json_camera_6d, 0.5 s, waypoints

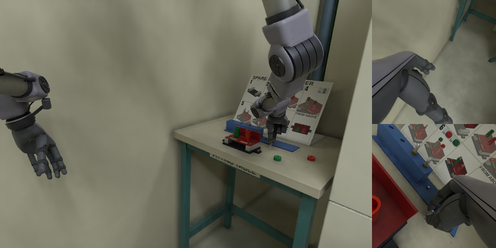R 359 69 985, -1 95 30, 47 -26 84, 5, tips 15 35 124, 21 56 126, 5 54 125, -12 41 60, -27 39 54. L -367 128 635, 39 90 -20, 13 -26 -96, 96, tips 15 12 123, 26 -105 124, 5 -106 125, -16 -106 122, -40 -102 103. Base. Camera 1253, 1 -95 -30
{"right": {"position": [0.359, 0.069, 0.985], "rotation": [-0.884, -0.145, 0.444, 0.467, -0.264, 0.844], "gripper": 0.005, "thumb": [0.015, 0.035, 0.124], "index": [0.021, 0.056, 0.126], "middle": [0.005, 0.054, 0.125], "ring": [-0.012, 0.041, 0.060], "little": [-0.027, 0.039, 0.054]}, "left": {"position": [-0.367, 0.128, 0.635], "rotation": [0.912, -0.347, 0.217, 0.126, -0.265, -0.956], "gripper": 0.096, "thumb": [0.015, 0.012, 0.123], "index": [0.026, -0.105, 0.124], "middle": [0.005, -0.106, 0.125], "ring": [-0.016, -0.106, 0.122], "little": [-0.040, -0.102, 0.103]}, "base": [0.000, 0.000, 0.000]}

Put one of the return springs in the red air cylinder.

{"right": {"position": [0.338, 0.004, 0.963], "rotation": [-0.884, -0.145, 0.443, 0.467, -0.265, 0.844], "gripper": 0.000, "thumb": [0.015, 0.041, 0.122], "index": [0.021, 0.052, 0.124], "middle": [0.005, 0.052, 0.124], "ring": [-0.012, 0.042, 0.059], "little": [-0.027, 0.039, 0.053]}, "left": {"position": [-0.366, 0.128, 0.635], "rotation": [0.912, -0.348, 0.217, 0.126, -0.265, -0.956], "gripper": 0.096, "thumb": [0.015, 0.012, 0.123], "index": [0.026, -0.105, 0.124], "middle": [0.005, -0.106, 0.125], "ring": [-0.016, -0.106, 0.122], "little": [-0.040, -0.102, 0.103]}, "base": [0.000, 0.000, 0.000]}
